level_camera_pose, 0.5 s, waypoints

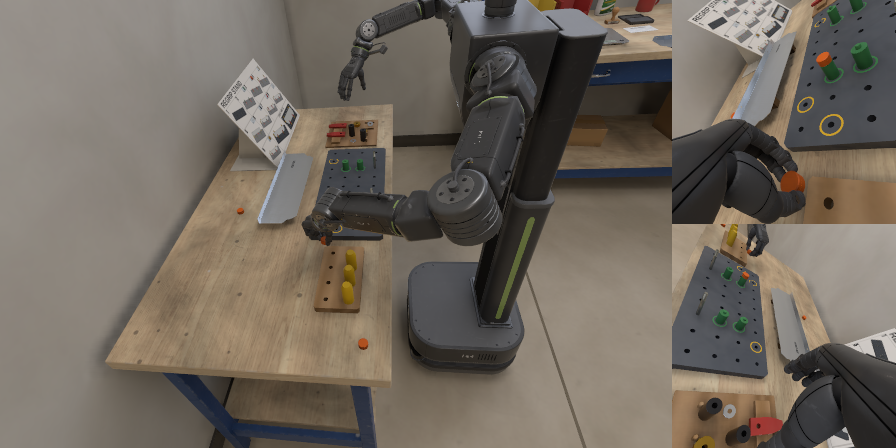R 9 557 1293, 0 100 0, -66 0 -75, 81, tips 13 -10 103, 18 89 104, 3 90 105, -11 90 102, -24 88 86. L -107 676 675, 0 100 -1, 55 0 -83, 16, tips 13 -24 105, 20 -52 106, 6 -52 105, -8 -34 49, -18 -34 45. Base. Camera 1593, -8 68 73, 99 11 0
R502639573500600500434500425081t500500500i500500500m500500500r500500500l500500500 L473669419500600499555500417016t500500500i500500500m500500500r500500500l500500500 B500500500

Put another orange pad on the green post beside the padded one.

L488663450500600500555500417001t501491498i499504498m500505499r500499499l500499499
